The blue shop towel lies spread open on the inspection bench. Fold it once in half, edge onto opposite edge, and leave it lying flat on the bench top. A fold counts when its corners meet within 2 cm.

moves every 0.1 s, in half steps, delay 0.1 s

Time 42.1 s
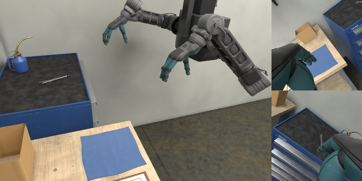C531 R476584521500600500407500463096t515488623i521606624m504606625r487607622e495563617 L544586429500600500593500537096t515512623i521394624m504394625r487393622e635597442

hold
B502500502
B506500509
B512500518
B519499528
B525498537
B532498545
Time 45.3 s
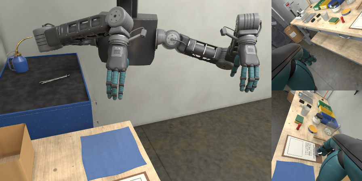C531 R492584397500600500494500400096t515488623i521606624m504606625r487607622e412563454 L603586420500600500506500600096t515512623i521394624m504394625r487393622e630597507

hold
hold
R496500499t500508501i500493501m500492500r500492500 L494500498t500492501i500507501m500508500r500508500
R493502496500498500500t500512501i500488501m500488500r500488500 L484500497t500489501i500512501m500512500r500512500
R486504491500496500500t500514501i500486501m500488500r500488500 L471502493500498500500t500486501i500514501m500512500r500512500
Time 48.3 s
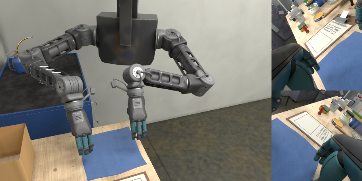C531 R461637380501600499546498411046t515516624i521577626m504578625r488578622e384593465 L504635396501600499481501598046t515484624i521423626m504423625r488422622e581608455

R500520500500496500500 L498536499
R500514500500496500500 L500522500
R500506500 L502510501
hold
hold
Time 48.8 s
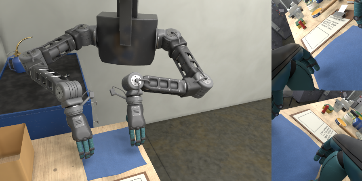C531 R461641380501600499549499413046t515516624i521577626m504578625r488578622e384595466 L503642396500600499479501598046t515484624i521423626m504423625r488422622e581612456

hold
R500512500 L499512502
R500524500 L499524504
R499532502 L498534506
R499530502 L499534504
R498524499 L500526500
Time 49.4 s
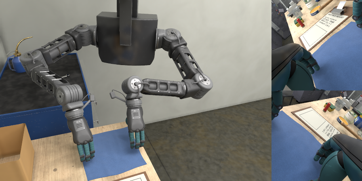C531 R461646381501600499549499413046t515516624i521577626m504578625r488578622e385597466 L503647397500600499480501598046t515484624i521423626m504423625r488422622e581614457

R501516498 L501518498
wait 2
Lt501498500
Rt500502500
Rt500506500i500495500m500495500r500495500 L501508503t501494500i500505500m500505500r500505500
hold
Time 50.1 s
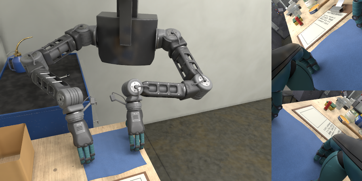C531 R461648380501600499549499413047t515515624i521577626m504577625r488578622e385598466 L503649396500600499480501598047t514485624i521423626m504423625r488422622e581615458

Ri500495500m500495500r500495500 L501508503499498497500i500505500m500505500r500505500
Rt500505500i500494500m500495500r500495500 Li500506500m500505500r500505500
Ri500494500m500495500r500495500 Lt500495500i500506500m500505500r500505500
Rt500505500i500494500m500495500r500495500 Li500506500m500505500r500505500
R499508502t500505500i500494500m500495500r500495500 Lt501500500i500506500m500505500r500505500
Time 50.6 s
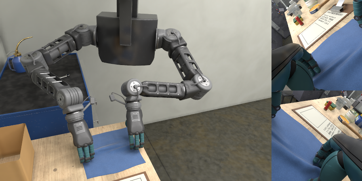C531 R461648380501600499549499413035t515520624i521569626m504569625r488570622e385598466 L503649397500600499479501598037t514483624i521431626m504431625r488430622e581615458

Rt500505500i500494500m500495500r500495500 Li500506500m500505500r500505500
Rt500506500i500494500m500495500r500495500 Li500506500m500505500r500505500
Rt500506500i500494500m500495500r500494500 Li500506500m500505500r500505500
Rt500507500i500493500m500495500r500494500 Li500507499m500505500r500505500
Rt500507499i500493499m500495500r500494500 Li500507499m500505500r500505500
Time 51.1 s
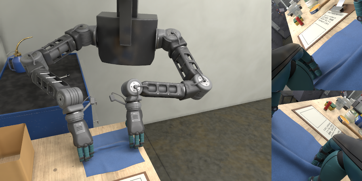C531 R461648380501600499549499413022t515524625i521560626m504561625r488561622e385598466 L503649396500600498479502598029t514484624i521440626m504439625r488438622e581615458

R499508504t500507499i500492499m500495500r500494500 Li500506500m500505500r500505500
Rt500506500i500493500m500495500r500494500 Li500505500m500505500r500505500
Rm500495500r500494500 Li500505500m500505500r500506500
Rt500505500i500495499m500495500r500494500 Li500506499m500505500r500506500
Rt500506500m500495500r500495499 Lm500505500r500506500
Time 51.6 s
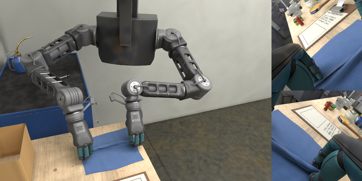C531 R461648380501600499549499413005t515532625i521550625m504553625r488552622e385598466 L503649396500600498479502598021t514483624i521449626m504447625r488446622e581615458

Rt500507500m500495500 Lm500505500r500505500
Rt500507500m500496500 Lt501487499i499504499m500501499
Rt501512496i499493497m500497498 Lt503468493i498513494m500505497
Rt503530487i497484493m501491495 Lt505454483i497522488m501510494
Rt506544476i496476487m501486492 Lt505458479i497520487m501513493
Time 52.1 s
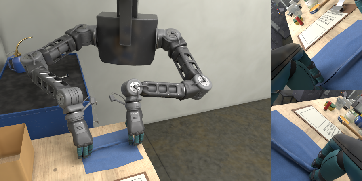C531 R461648380501600499549499413000t515536625i522548625m504548626r488547621e385598466 L503649397500600498479502598001t515471623i520458623m504454623r487453622e581615458

Rt507547472i495474485m501485492 Lt506458479
hold
Lt505458478m501509495
hold
hold
R499500502 L501498503t505459478
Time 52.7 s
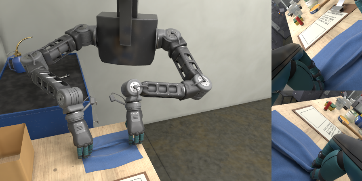C531 R461648380501600499549499413000t514537625i522548625m504548626r488547621e385598466 L503649396500600498479502598000t516468623i521455624m505458623r487453622e581615458

R499492502t507547472 L501490503
R499480502 L500478500
R500468500 L500468500t505459478
R499466497 L500466500
R498472499 L500472500e502484494
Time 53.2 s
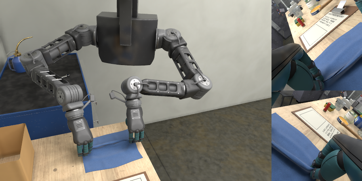C531 R461645380501600499549499413000t514537625i522548625m504548626r488547621e385596466 L503645397501600498479502598000t516467623i521454624m505459622r487453622e581614457

R499484502 L500484500
L500494500
hold
hold
hold
R501486498 L500488500
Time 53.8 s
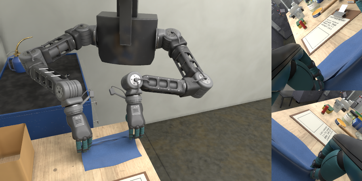C531 R461641380501600499549499413000t514537625i522548625m504548626r488547621e384595466 L503641397501600498479502598000t516466623i521453624m505459622r487453622e581612456

R501472498 L500472500
R501450498 L501450498
R501436498498500499500 L501434496
R502426492496500499500 L502426492496500499500
R506430483492500498500 L505430485492500498500
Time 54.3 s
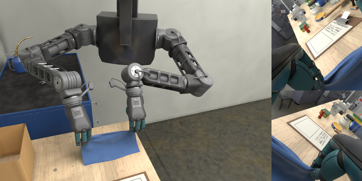C531 R461630380501600498549498413000t514537625i522548625m504548626r488547621e384591465 L503630396501600498479502598000t516466623i521453624m505459622r487453622e580609455

R514450464485500493500 L513450466485500495500e503470490
R520472450478500491500 L520472450478500491500e510474495
R523496440472500489500 L523494440472500489500
R523508442471500491500 L523508440472500489500i496525485
R517514453475500492500 L520514452478500491500
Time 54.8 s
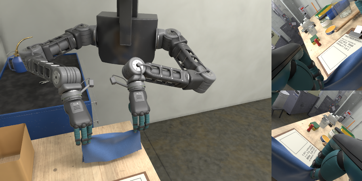C531 R466621367508597479548478415000t514537625i522548625m504548626r488547621e388590463 L508622383508597478480523595000t516466623i521453624m505459622r487453622e581603453

R512512468483500494500 L512512468483500494500
R504512489491500495500 L504510489
R496512507 L496512507496500499500
R490516526 L490516526
R485524539 L485524539
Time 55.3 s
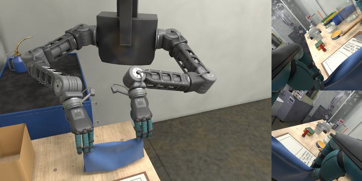C531 R467624364511595471547469417000t514538625i522548625m504548626r488547621e387593464 L509625381511595471481531593000t516466623i521453624m505459622r487453622e582604454

R482530551502500501500 L482528551502500501500
R480530557504500501500 L478530556504500501500e501514504
R477530558510500503500 L477530558510500503500
R478530556515500505500 L478530556515500505500
R478528556517500506500 L478530556517500507500
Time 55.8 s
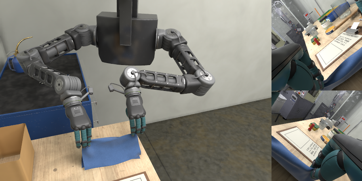C531 R462631377510596475547473416000t514538625i522548625m504548626r488547621e379596470 L504632393509596475480527594000t516466623i521453624m505459622r487453622e582608455

R478530556518500508500 L478532556517500507500
R480532557518500508500 L480532557519500506500
R480532555518500508500 L480532555519500506500
R480530548519500506500 L482530549519500506500
R485528541517500506500 L482526543517500506500e494514504
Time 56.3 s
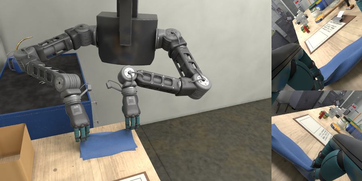C531 R457639392504599490548490413000t514538625i522548625m504548626r488547621e373596475 L499640408503599490479510597000t516466623i521453624m505459622r487453622e580614457

R488520530513500504500 L488520530513500504500
R494514519510500503500 L493514517508500502500
R497506510 L498508508
hold
hold
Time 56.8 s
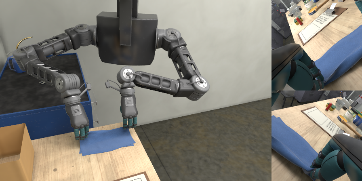C531 R454643398501600499549498413000t514538625i522548625m504548626r488547621e371596477 L496644414500600498479502598000t516466623i521453624m505459622r487453622e578617458

hold
R501490498 L501488498
R501478496 L501476496
R504458489 L503458490
R506442483 L505444485
R510432474 L510434476
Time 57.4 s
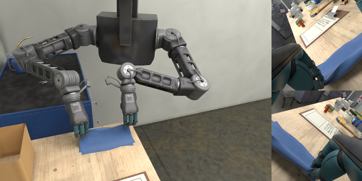C531 R455637397501600499549498413000t514538625i522548625m504548626r488547621e371594476 L497638413500600498479502598000t516466623i521453624m505459622r487453622e578615457

R514432464 L513432466
R517440453496500499500 L517438453496500499500
R520448443490500497500 L520448445492500498500e506462487
R524464438485500495500 L524464438485500495500
R526476433481500494500 L528478433482500492500
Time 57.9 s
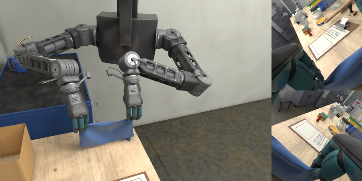C531 R459622386503600495549494413000t514538625i522548625m504548626r488547621e378589470 L501623402502600495479506598000t516466623i521453624m505459622r487453622e578607453

R526492431477500493500 L529492429478500491500
R527500429477500493500 L527498429477500493500
R526506433480500491500 L526504433479500493500
R523508440482500492500 L523508440481500494500
R516508457485500495500 L517508455485500495500
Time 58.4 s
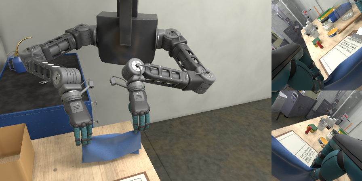C531 R466621366510597476547474416000t514538625i522548625m504548626r488547621e388591463 L509621382509596475480526594000t516466623i521453625m505459622r487453622e581604453

R511508472489500496500 L511508472490500497500
R504504487 L504506487
L501502496498500499500
hold
R500500500
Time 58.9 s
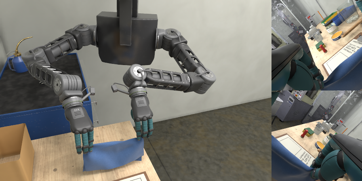C531 R468622362511595471547470417000t514538625i522548625m504548626r488547621e390592462 L510622378511595471480531593000t516466623i521453625m505459622r487453622e581604453

hold
hold
hold
hold
hold
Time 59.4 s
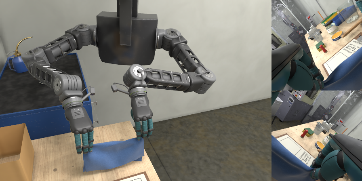C531 R468622362511595471547469417000t514538625i522548625m504548626r488547621e390592462 L510622378511595471480531593000t516466623i521453625m505459622r487453622e581604453

R499504504 L497500503
R496508507498498499500 L494502511500498500500e499496497
R489516515498496499500 L487504521500496500500
R482524524498494499500 L482506530500496500500
R479530531498494499500 L475510538502496501500
R478534537496494499500 L474516542504494501500
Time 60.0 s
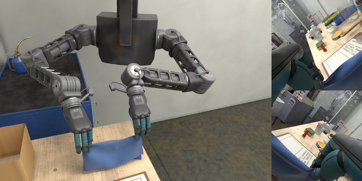C531 R466624365512595470549468419000t514538625i522548625m504548626r488547621e386594464 L508623382511595471478531593000t516466623i521453625m505459622r487453622e580604453

R476534541496496499500 L471518543511494504500
R474534542497496497500 L471520543518496508500
R472532541497498497500 L473524540524498510500
R474530542497500497500 L475530538524500510500
R473530544496502499500 L476534534524502510500e491516503
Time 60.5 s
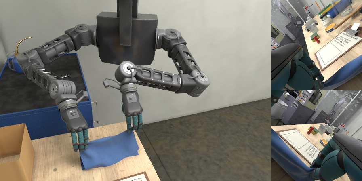C531 R460633375515593468551465422000t514538625i522548625m504548626r488547621e376599473 L501628393507598483474519595000t516466623i521453625m505459622r487453622e575608453

R473530544496504499500 L479538533524504510500
R474528542496506499500 L481540527524506510500
R475524540497508497500 L481542526522510509500
R477522539499510497500 L483540520517512507500
R481520534498512499500 L487536513509512505500
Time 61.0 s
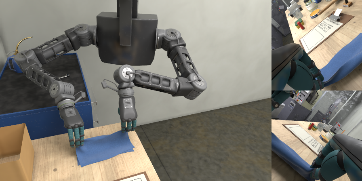C531 R453640385515592464547461421000t514538625i522548625m504548626r488547621e368603484 L495638402499600503478496597000t516465623i521453625m505459622r487453622e573614454

R486514523498510499500 L494526506504510501500
R491508514498508499500 L497518503
L497508501500504500500
R499500502
L500500500
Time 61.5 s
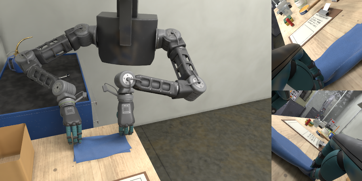C531 R449643391512591461541460418000t514538625i522548625m504548626r488547621e365606489 L493644404497600508485492599000t516466623i521453625m505459622r487453622e574616456

hold
R500500500502500501500
R501500496511500504500 L500500500502498501500
R502498492523498507500 L501500498506498502500
R504496489530498510500 L501500496508498502500
R502498488534498511500 L501500496508498502500
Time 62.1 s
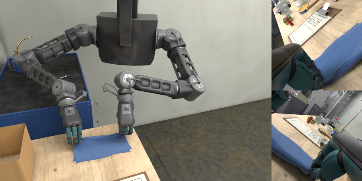C531 R450643391510594469542467415000t514538625i522548625m504548626r488547621e366604486 L493644405497599509485490598000t516465623i521453625m505459622r487453622e574617456

R503500490536498512500 L501500498508498502500
R503498490536498514500 L501500498508498502500
R503498490532498512500 L501500498506498502500
R502498492529498509500 L501500498506498502500
R501500496517498506500 L500500500
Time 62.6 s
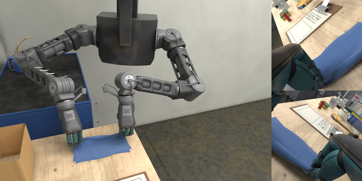C531 R450643389501600498545498411000t514538625i522548625m504548626r488547621e374598475 L493644404494599516483484597000t516465623i521453625m505459622r487453622e573617456

hold
hold
Rt507545473 L500500500496500499500t505461479i496525485
R499500502498502499500t505536481i497481490m501490493r500502501 L499498502492500498500t503468486i497517491m500501498r500497500
R494498511494502498500t502510495i499504500m500508499r500509500 L496498511489502496500t501490497i499496499m499486502r499487500
